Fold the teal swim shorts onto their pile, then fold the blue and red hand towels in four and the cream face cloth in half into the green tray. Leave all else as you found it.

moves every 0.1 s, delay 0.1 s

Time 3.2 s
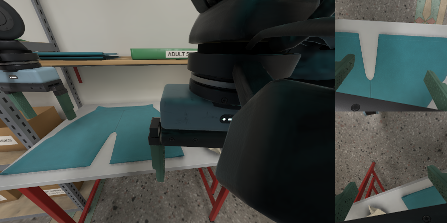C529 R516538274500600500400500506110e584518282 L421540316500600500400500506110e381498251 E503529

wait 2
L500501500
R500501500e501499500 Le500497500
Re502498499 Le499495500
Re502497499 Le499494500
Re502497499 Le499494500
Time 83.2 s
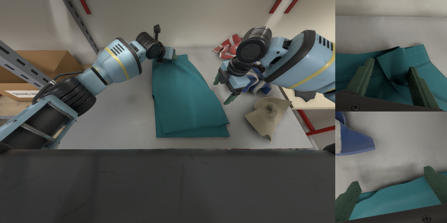C563 R562600327500600500521500402100e621550279 L507600388544566561588482456052e432565297 E500563

hold
hold
hold
hold
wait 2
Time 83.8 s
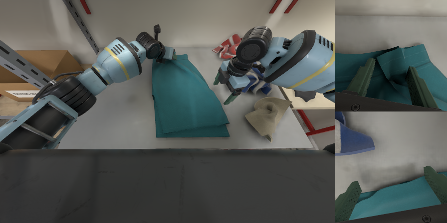C563 R562600327500600500521500402100e622550279 L507600388543567561588482456049e432565297 E500563

hold
L503500500
L507498500
L512498500500500500504
L514499500
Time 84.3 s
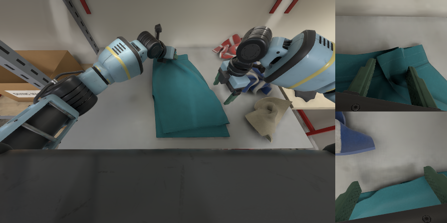C563 R562600327500600500521500402100e622550279 L509600388543567560588482456049e434565297 E500563

L515499500500500500497
L517500500
L519500500
L520500500
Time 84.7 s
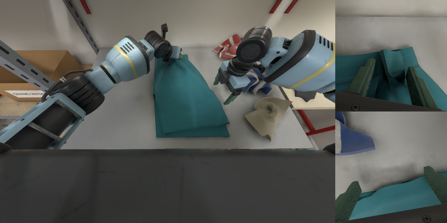C563 R562600327500600500521500402100e622550279 L516599388543567560588482456050e440564298 E500563

L521500500
L522500500
L522500500
L521500500
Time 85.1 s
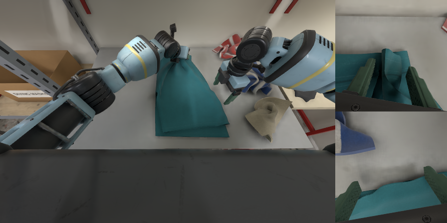C563 R562600327500600500521500402100e622550279 L525599388543567560588482456050e449562298 E500563

L520500500
L519500500
L517498499
L515496499
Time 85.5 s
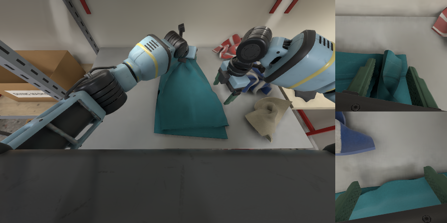C563 R562600327500600500521500402100e621550279 L534599388543567560588482456050e459559297 E500563

L513495499
L512496498
L507498498
hold
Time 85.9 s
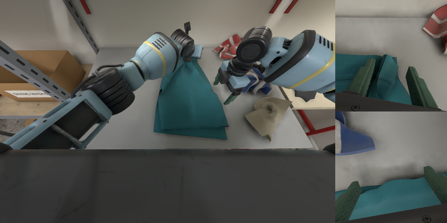C563 R562600327500600500521500402100e621550279 L539597387543567560588482456050e465557296 E500563

hold
hold
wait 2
L503500499500501500500
L507499498500502499500
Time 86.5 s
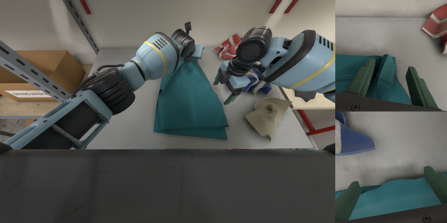C563 R562600327500600500521500402100e622550279 L539597387543567560588482456050e465557295 E500563

L510499496501502499500
L510499496501502499500
L510499495501503499500
L511499495
